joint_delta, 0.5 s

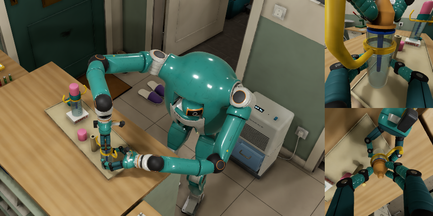R joints 119 60 -79 79 105 -95 10, 569 -188 171, 3 2 -100, 81 59 3, 25, tips 0 -20 145, 12 22 147, -12 22 147. L joints 70 17 -34 79 -96 44 -131, 571 -182 77, 19 -95 -25, -98 -19 -1, 48, tips 0 33 145, 12 -32 146, -12 -33 146. Torso joints 431. Base. Camera 1440 495 1500, -63 -31 -71, -49 87 6

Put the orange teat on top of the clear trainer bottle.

R497501500503498503501509t500495500i500505500m500505500 L500499499498500501499485t500472490i500523494m500523494
